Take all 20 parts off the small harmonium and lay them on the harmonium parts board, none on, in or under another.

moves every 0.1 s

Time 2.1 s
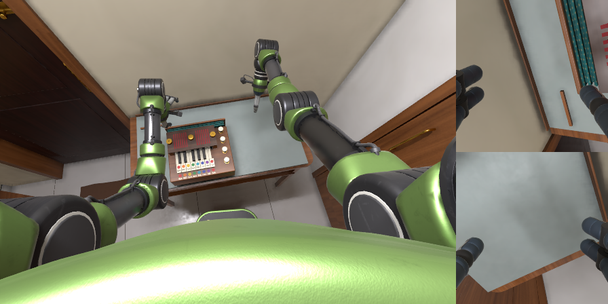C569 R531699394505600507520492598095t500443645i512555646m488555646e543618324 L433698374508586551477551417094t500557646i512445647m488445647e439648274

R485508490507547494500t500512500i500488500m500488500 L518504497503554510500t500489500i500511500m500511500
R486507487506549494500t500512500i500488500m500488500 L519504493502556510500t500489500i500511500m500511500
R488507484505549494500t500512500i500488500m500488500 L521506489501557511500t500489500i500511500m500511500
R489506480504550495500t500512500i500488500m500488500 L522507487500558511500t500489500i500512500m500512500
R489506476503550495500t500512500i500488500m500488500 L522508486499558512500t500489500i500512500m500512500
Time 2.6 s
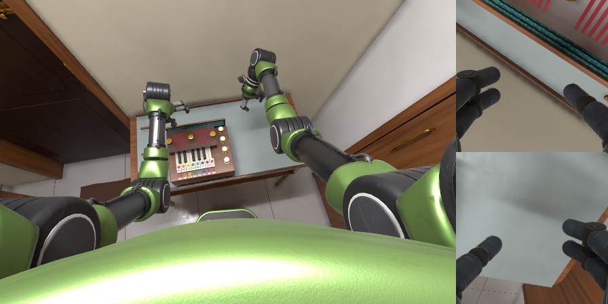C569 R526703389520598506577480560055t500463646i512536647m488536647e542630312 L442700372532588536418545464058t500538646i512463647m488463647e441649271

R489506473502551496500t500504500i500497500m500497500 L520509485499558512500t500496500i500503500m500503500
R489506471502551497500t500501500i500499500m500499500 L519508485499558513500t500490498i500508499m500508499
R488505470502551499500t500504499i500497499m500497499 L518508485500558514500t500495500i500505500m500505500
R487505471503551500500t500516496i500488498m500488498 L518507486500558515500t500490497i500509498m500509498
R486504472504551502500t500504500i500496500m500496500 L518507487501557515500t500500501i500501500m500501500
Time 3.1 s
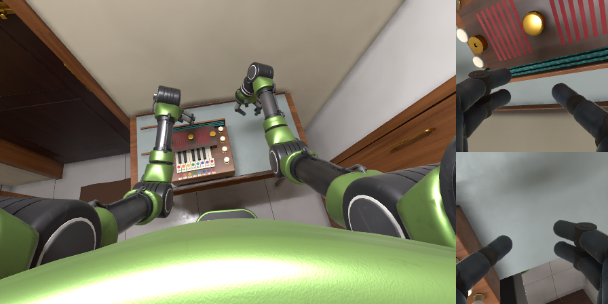C569 R522705378523597494597477498034t500475644i512526646m488526646e543641298 L449704366533594508411528534036t500527644i512473646m488473646e442650269

R485504474505551504500t500508498i500493499m500493499 L518506490502557516500i500500501m500500501
R485503477507551506500t500495502i500503501m500503501 L518506493504557516500t500503501i500498501m500498501
R485501480509550508500i500502501m500502501 L520504497506557517500
R486499484511549510500 L521503501507556518500
R487497488511543511500 L520501503508549516500
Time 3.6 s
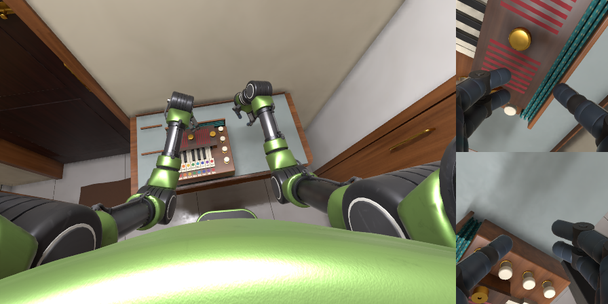C569 R516706371509599492575488435038t500472645i512527647m488527647e544649281 L456706364511599495456509589040t500529645i512472647m488472647e445651266

R490496492511534510500t500499500 L518500504508539513500
R493496496508522508500 L513499504506526509500
R496497498505512504500
hold
R499499499
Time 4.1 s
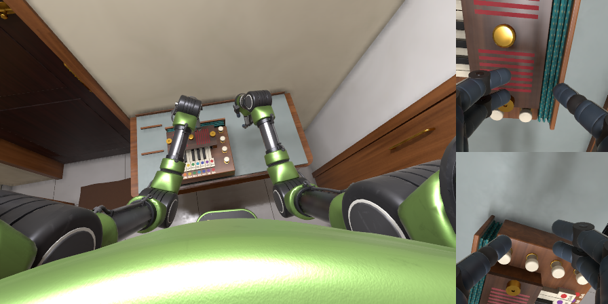C569 R513705370500600500557500418039t500471645i512527647m488527647e546651272 L460706366500600500483500598041t500529645i512472647m488472647e446651264

L500500499500501500500
hold
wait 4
R500500498 L500499498
hold
hold
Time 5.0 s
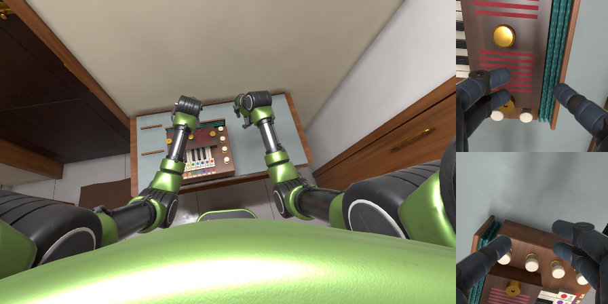C569 R513705370500600500557500418039t500471645i512527647m488527647e546651271 L460706366500600500483500599041t500529645i512472647m488472647e446651264

R500499498 L500499498
hold
hold
B499502501
B496512508
B491526519
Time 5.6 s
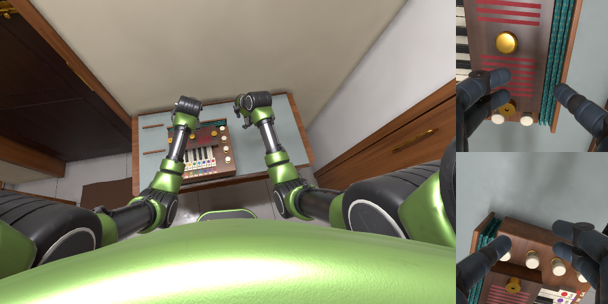C569 R512706369499600500557500418039t500471645i512527647m488527647e545651270 L458706365499600499483501599041t500529645i512472647m488472647e444651263

B486539528
B483543531
B485540528
B490527519
B496511508
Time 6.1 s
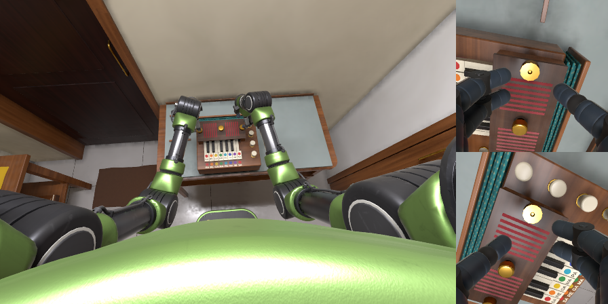C568 R516705370502600500557499418039t500471645i512527647m488527647e553652273 L463706367501600500483500599041t500529645i512472647m488472647e452651266

hold
hold
hold
hold
hold
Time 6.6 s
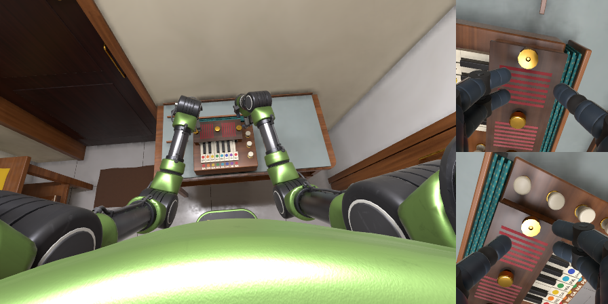C569 R512706369500600500557500418039t500471645i512527647m488527647e544651270 L459706365499600499483501599041t500529645i512472647m488472647e443651262

hold
hold
hold
hold
hold
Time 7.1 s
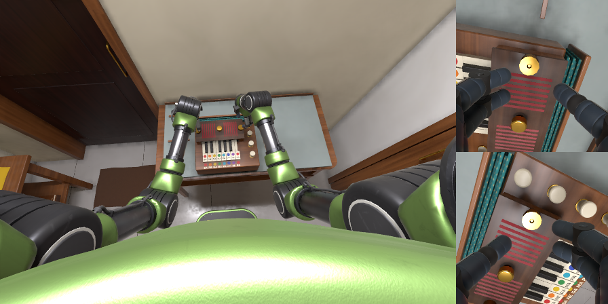C569 R513705369500600500557500418039t500471645i512527647m488527647e546651271 L460706366500600500483500599041t500529645i512472647m488472647e445651264

R501499499
hold
hold
R497511498 L498510497
R497523498 L498522497
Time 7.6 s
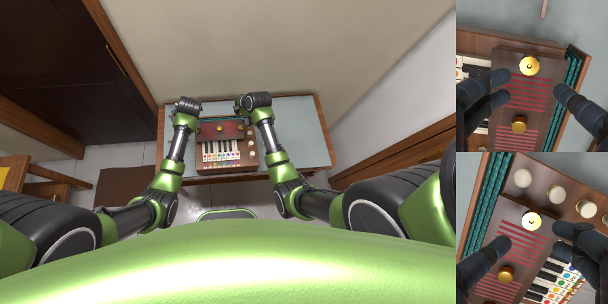C569 R513707369500600500557500418039t500471645i512527647m488527647e546652272 L460707366500600500483500599041t500529645i512472647m488472647e446651264

R496533498 L497533496501500500500
R496536497501500500500 L496537496
R497533497 L497534496
R498527497 L498528497
R499517498 L499518498
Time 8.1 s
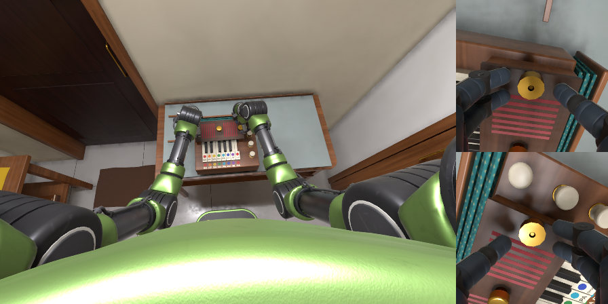C569 R512719369500600500557500418039t500471645i512527647m488527647e546651271 L458720364500600500483500599041t500529645i512472647m488472647e445652263

hold
hold
hold
hold
R501501499500499500500t500504500i500496500m500496500 L501500499500499500500t500496500i500505500m500505500
R502501499500498500500t500512500i500488500m500488500 L502500499500498500500t500488500i500512500m500512500
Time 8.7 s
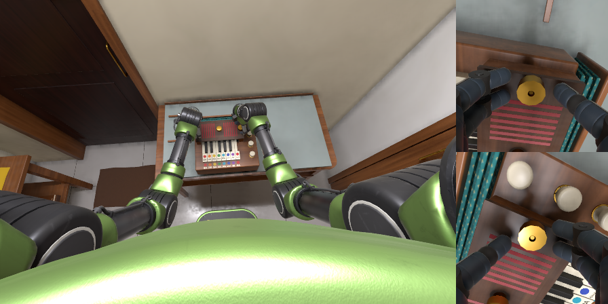C569 R512721369500600500557500418038t500472645i512527647m488527647e545651272 L458721365500600500483500599039t500529645i512472647m488472647e445651263

R502501500500497500500t500512500i500488500m500488500 L503500499500497500500i500512500m500512500
R501501500500494500500t500506500i500495500m500495500 L502500499500493500500t500489500i500511500m500511500
R500500499500478500500t500502499i500499499m500499499 L502500499500477500500t500498499i500502499m500502499
R500500498500459500500t500506497i500496498m500497498 L501500498500458500500t500494497i500503498m500504498
R500500499500441500500t500511495i500492497m500493497 L501500498500442500500t500489495i500506497m500508496
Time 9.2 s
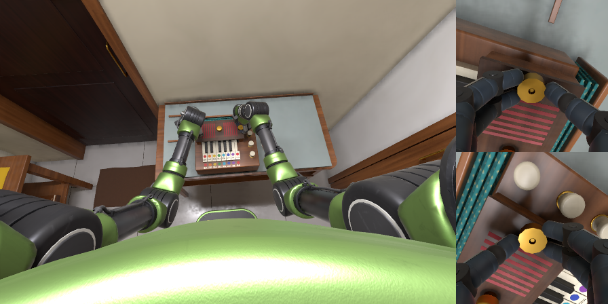C569 R512721369501600500571500430021t500479645i512518646m488517646e546651274 L459721364500600500465500594020t500520645i512484646m488482646e447651265

R500500499500431501500i500493497 L500500498500432500500t500488495
R500499499500426501500t500513495i500491497m500494498 L500499498501427501500t500487496i500507498m500507498
R501499499500425502500t500512496 L500499498500424501500t500488496
R501499500500424502500 L500499498500424502500
R500499500499424501500 L500498499499424501500m500506498
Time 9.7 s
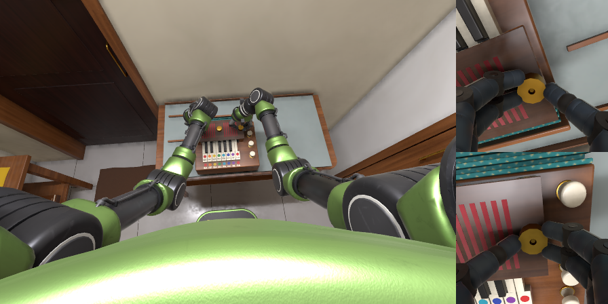C569 R512722369501600501599499516018t500481644i512518646m488516645e545646288 L459722364501600501404501527017t500519645i512485646m488485646e452646278

R500498500499424501500 L501498499499424501500
R499498500499424500500 L500498499499424501500
R499498500498424500500 L500498499498424501500
R499498500498424500500 L500498499498424500500
R499498500498424500500 L500498499498424500500
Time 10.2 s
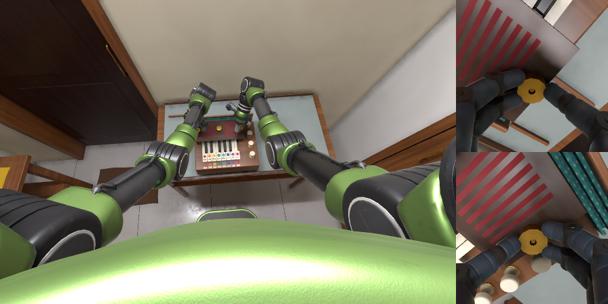C569 R513722369500600501548499588018t500481644i512518646m488516645e538636305 L459722365500600501419501441017t500519645i512485646m488485645e454636297

R498498500499424500500 L500498499499424500500
R498498500499424500500 L500498499499423500500
R498497499500423499500 L500499499499423499500
R498498499500423499500 L499499499499423499500
R498498499500423499500 L499499499500424498500
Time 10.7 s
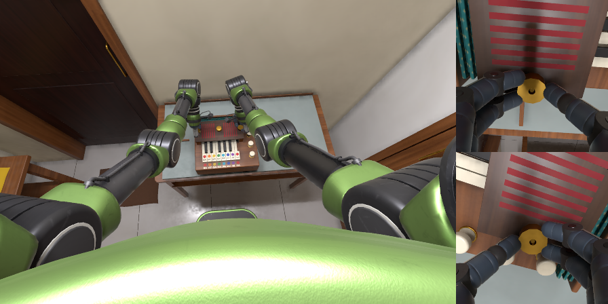C569 R512721369498600500443499582018t500481644i512517646m488515645e530632308 L459721364498600500517501401017t500519645i512485646m488485645e448632302

R498499498500424498500 L499498499500424498500
R498498498500424498500 L499498499500424498500
R498498498501423498500 L499498499500423498500
R498498498501423499500 L499498499500423498500
R498498497501423499500 L499498499501423499500
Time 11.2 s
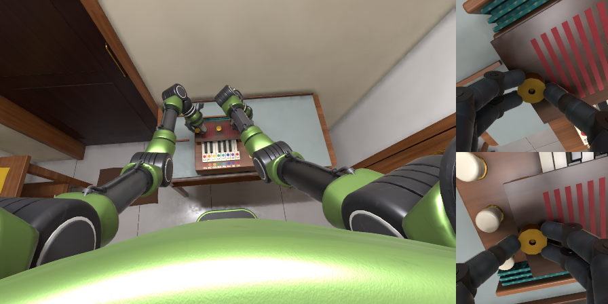C569 R512721369499600499400499496018t500481645i512517646m488515645e531641293 L459721364499600499592501461017t500519645i512485646m488485645e442642287

R498498497501423499500 L499498499501423499500
R498498497502423499500 L500498499501423499500
R499498497502424499500 L500498498502424499500
R499498497502425500500 L500498498502426499500
R499499497502428500500 L500498498502428499500
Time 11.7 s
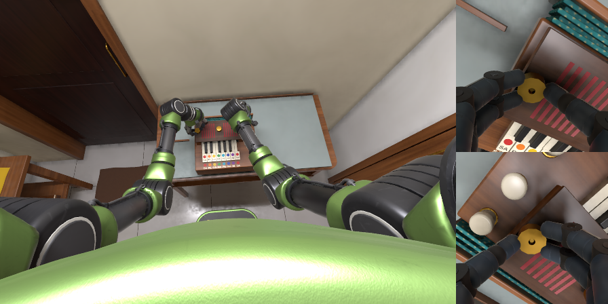C569 R512721368500600498442498419018t500481645i512517646m488515645e539649277 L459721364499600498587502549017t500519645i512485646m488485645e442650269

R500498498503442500500m500496499 L500498498503442499500
R500498498503463500500 L500498498503463499500
hold
hold
L500499498501497500500
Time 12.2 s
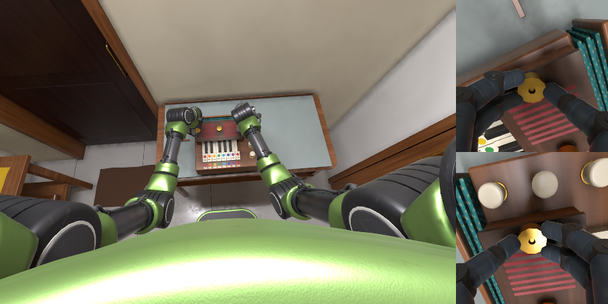C569 R512721369501600500498500400018t500481645i512517646m488515645e543651271 L459721364501600500544500590017t500519645i512485646m488485645e443651262

hold
hold
hold
Rt500512496m500496499 Li500506498m500505499
R500499498500501500500t500506499i500496499m500498500 L500499498500502500500t500494498i500503499m500502499
R500498498500506500500t500499500i500501500m500501500 L500499498500506500500t500501500i500499500m500500499
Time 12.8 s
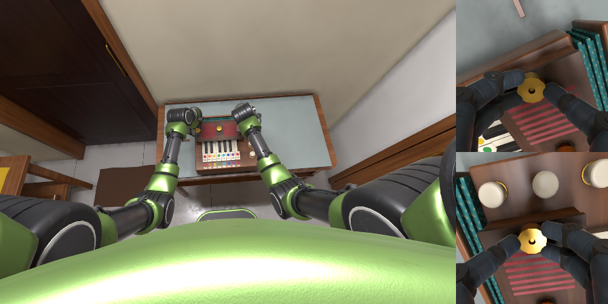C569 R512721369501600500499500400018t500480645i512517646m488515646e543651271 L459721364501600500543499590017t500519645i512485646m488485646e444652262

R500498498500523500500t500498500i500502500m500502500 L499498498500523500500t500502500i500498500m500498500
R500498499500542500500t500498500i500503500m500503500 L499498499500542500500t500503500i500497500m500497500
R500499500500559500500t500498499i500504500m500504500 L500498500500559500500t500503500i500496500m500496501
R500499500501569500500t500496499i500506500m500507500 L501498501500569500500t500505500i500492500m500493501
R500499501501573499500t500496500i500506501m500507501 L501498501500573499500t500505500m500493501
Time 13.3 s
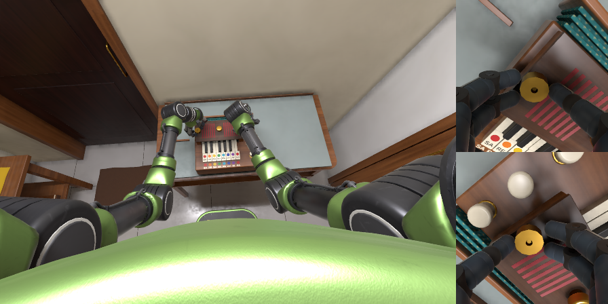C569 R512721368500600498449498414028t500475645i512521646m488520646e539649277 L459721364499600499582501557028t500525645i512480646m488480646e442650269

R500498501501575499500m500506501 L501497501501575498500t500503500
R501497501501576498500t500499500 L501497501500576498500t500500501m500496500
R501497501500576498500i500501500 L501497501500576498500t500499500i500498500m500498500
R501497500500576498500t500501500 L501497500499576499500i500499501
R501497499499576499500 L501497499499576500500
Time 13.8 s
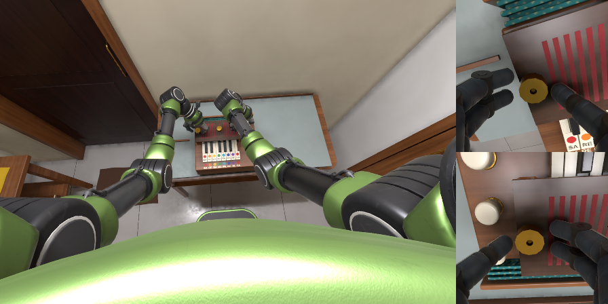C569 R512721369499600500401499487036t500472645i512526647m488525647e531641293 L459721364500600501596501471036t500527646i512475646m488475646e442642287

R501497498499575499500 L501497498499576500500
R501497498499575500500 L501497498499576500500
R502497498499576500500 L501497498499576500500
R502497498499576500500 L501497498499576501500
R502497498499576501500 L501497498499576501500
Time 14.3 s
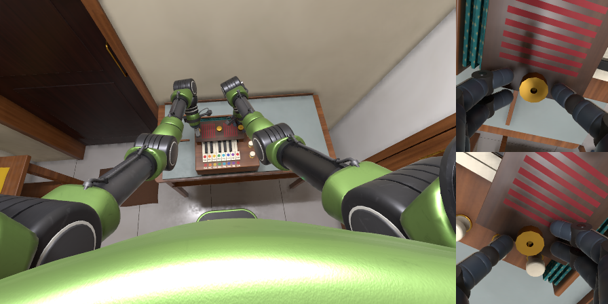C569 R512721369500600501444499583035t500473645i512526647m488525647e530632307 L459721364501600501516501401036t500527645i512474647m488475646e448633300

R501497498499576501500 L501498497499576502500
R501498498499576501500 L500498498499576502500
R501499498499576501500 L500499497500576502500
R501499498499576501500 L500499498500576502500
R500499498500576502500 L500499497500576501500
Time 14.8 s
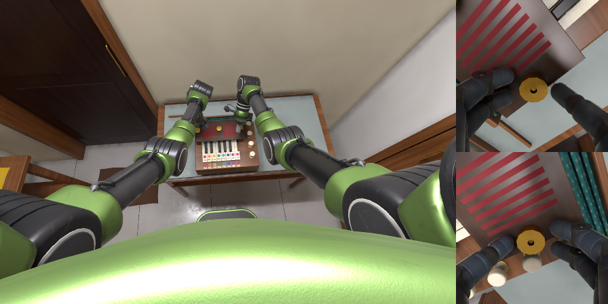C569 R512721369501600500539499592035t500473645i512526647m488525647e538635305 L459721364501600500425501434036t500527645i512474647m488475646e454636296

R500498498500576502500 L500498498501576501500
R499498498501576502500 L499498498501576501500
R499498498501576501500 L499499498501576501500
R498499498501576501500 L498499498501576501500
R499499498501576501500 L498500498502576501500
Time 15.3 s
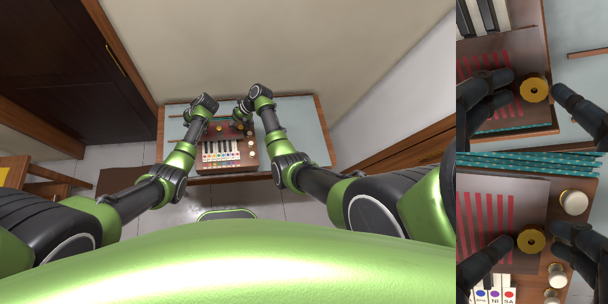C569 R512721369501600500599499516035t500473645i512526647m488525647e544646288 L459721364501600499404501528036t500527645i512474647m488475646e452646279

R498500499501576501500 L499500499502576501500
R499500499502575501500 L499500499502574500500
R498499500503572501500 L499499500502572500500
R498498501503558501500 L499499501503557500500
R498498502503537501500 L499499502503537500500
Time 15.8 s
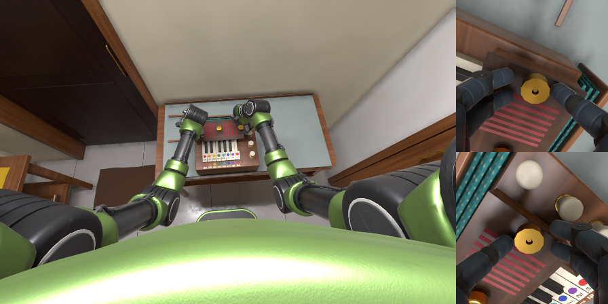C569 R513721368501600498574498433035t500473645i512526647m488525647e546651274 L459721364500600498461502592036t500527645i512474647m488475646e446651265

hold
L500499501
L500499499501502499500
L501499499
hold
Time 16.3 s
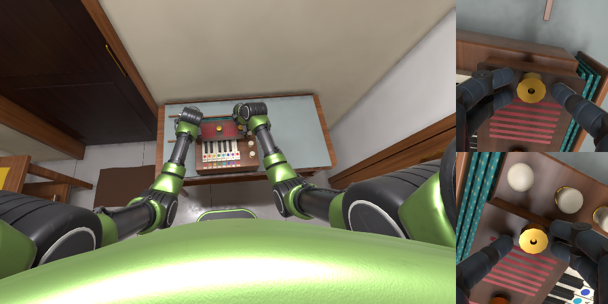C569 R512721369500600500557500418035t500473645i512526647m488525647e545651272 L459721364500600500483500599036t500527645i512474647m488475646e445651263

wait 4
L501500499
hold
hold
L500499498
hold
hold
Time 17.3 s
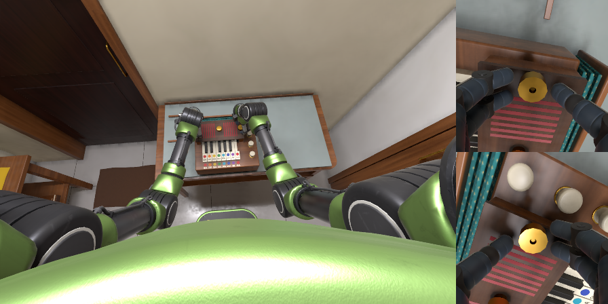C569 R512721369500600500557500418035t500473645i512526647m488525647e545651272 L459721364500600501483499599035t500527645i512474647m488475646e446652263

R501499499500499500500t500504500i500494500m500495500 L500499499500499500500t500496500i500506500m500504500
R501499499500498500500t500511500i500488500m500488500 L500499500500498500500t500489500i500513500m500511500
R501500499500497500500t500511500i500488500 L500498500500497500500t500489500m500511500
R500500499500494500500t500502499i500498499m500498499 L499498500500494500500t500498500i500502499m500501500
R500500498500478500500t500504498i500497498m500498499 L499499498500478500500t500497498i500502498m500500499
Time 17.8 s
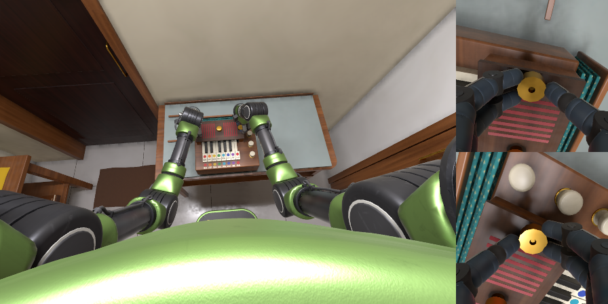C569 R512721369500600500559500420020t500480646i512518647m488517647e546651272 L459721365500600501480500598020t500520646i512483647m488483647e446651263

R500500498500459500500t500509496i500493496m500495497 L499499498500459500500t500492496i500506497m500504498
R500500499500441500500t500512496i500491497m500493497 L500498498500441500500t500489495i500508497m500507497
R500499499500431501500t500511496 L500498499500431501500i500506498
R500499499501427501500t500512496i500491497m500494498 L500498499500426501500t500488496i500507498m500506498
R500498499500425502500 L501498499500425501500
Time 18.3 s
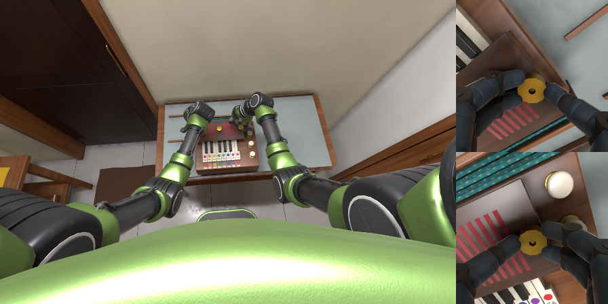C569 R513721369501600500599499486018t500481644i512517646m488515645e546649281 L459721364501600500416501554017t500519644i512485646m488484645e450649271

R500498499500424501500 L501498499500424501500
R500498499499424501500 L501498500500424502500
R500498499499424501500 L500498499499424502500
R500498500499424501500 L500498499499424501500
R500498500498424500500 L500498499499424500500
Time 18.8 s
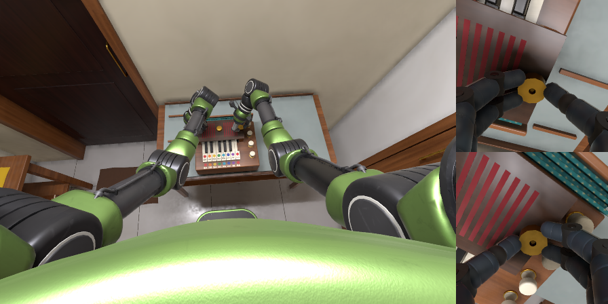C569 R512721369500600502564499577017t500481644i512517646m488515645e542640299 L459721365500600502409501458017t500519644i512485646m488485645e454640290

R499498500498424500500 L500498499499424500500
R499498500499424499500 L500498499498424500500
R499498500499424499500 L500498500498424500500
R499498500499424499500 L500498500498424499500
R499497500499424499500 L500498500499424499500
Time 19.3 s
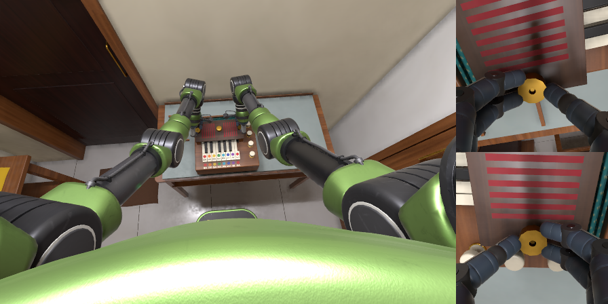C569 R512721369499600500470500595017t500481644i512516646m488515645e533631310 L459721365499600501486500401017t500520644i512485646m488485645e451631303

R499497500500424499500 L500498499499424499500
R499498500500424499500 L500498499500423499500
R499498500501424499500 L500498499500423498500
R499498500501423499500t500511496i500493498m500494498 L500498499500423498500
R499498499501423499500 L500498499500424498500
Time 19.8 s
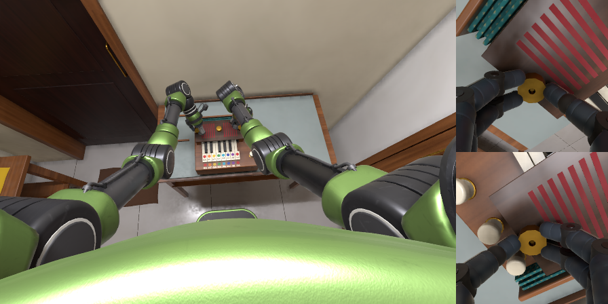C569 R512721369498600499403499526017t500481645i512516646m488515645e529637301 L459721364498600500577501436017t500519644i512485646m488485645e444638295

R499498499502423498500 L500498500500424498500
R499498499502423499500 L500498500501424498500
R499498498502424499500 L500498499501423499500
R499498499502424499500 L501498499502423499500
R499498499502424499500 L501498499502423499500
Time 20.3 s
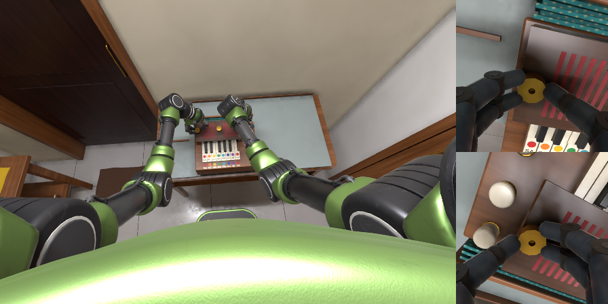C569 R512721369500600498426498432017t500481645i512516646m488515645e535647283 L459721364499600498595502530017t500519644i512485646m488485645e441647276

R499498499502425500500 L501498499502425499500
R499498498502427500500 L500498499502428499500
R500498499503442501500 L501498500503442499500
R499498499503463501500 L501498500503463499500
R499498499503482501500
